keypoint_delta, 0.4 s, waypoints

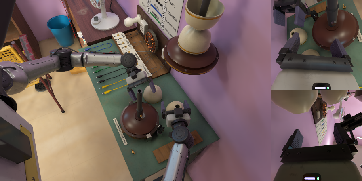R 163 744 423, -5 22 97, -100 1 -6, 94. L 25 740 483, 38 51 -77, -88 45 -14, 94. Base. Camera 866, -1 83 56, 100 2 0

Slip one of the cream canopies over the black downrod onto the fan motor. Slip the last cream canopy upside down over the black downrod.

R521518526517521486517519503 L538479516468546554482571526 B500500500
